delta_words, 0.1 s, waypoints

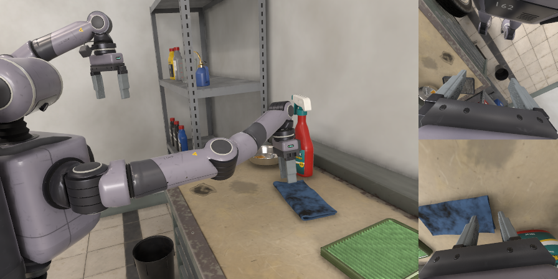R 223 388 824, 8 99 -13, -13 14 98, 44. L -312 96 887, 0 100 0, -89 0 45, 94. Camera 421, -2 29 96, 100 8 0

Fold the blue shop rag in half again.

R right 1 down 8 tipaway 0 L right 0
